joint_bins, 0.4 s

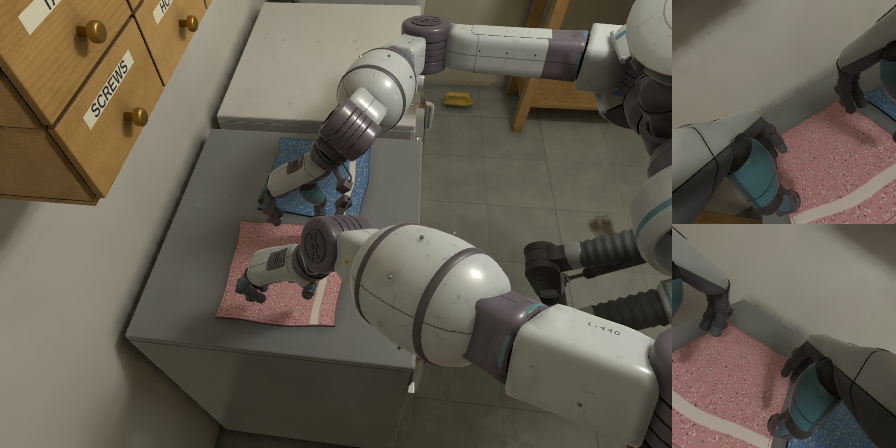R joints 120 17 -76 95 -129 90 -108, 811 130 71, -1 5 -100, 100 3 0, 66, tips 21 15 153, 30 101 155, 6 101 154. L joints -7 130 35 108 80 -42 62, 803 304 74, 0 -4 -100, -100 -3 0, 66, tips 21 -15 153, 30 -101 155, 6 -101 154. Torso joints 279. Camera 614 688 845, 12 -57 -81, -99 -13 -5

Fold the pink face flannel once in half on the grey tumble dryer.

124 125 124 122 123 122 128 142 128 128 128 128 128 128 128 128 128 119 130 127 123 122 135 131 143 128 128 128 128 128 128 128 128 128 128
